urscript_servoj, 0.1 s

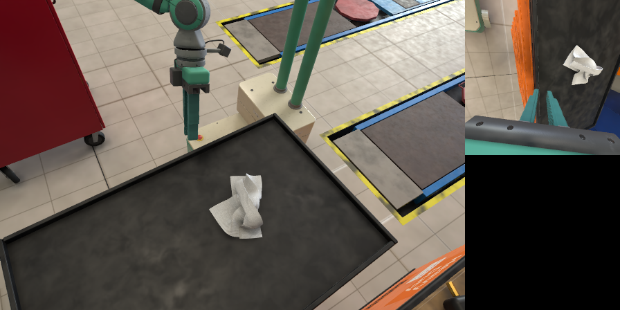R joints 0 107 -100 135 68 -66 -29, 327 440 996, 23 38 -90, 10 91 41, 22. Camera 510 896 1583, -33 -48 -81, -86 50 6
servoj([0.0062, 1.8733, -1.7431, 2.3516, 1.1862, -1.1468, -0.5044])
rq_move(212)

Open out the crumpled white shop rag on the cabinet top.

servoj([-0.1794, 1.8752, -1.7750, 2.2812, 1.1695, -1.2654, -0.7527])
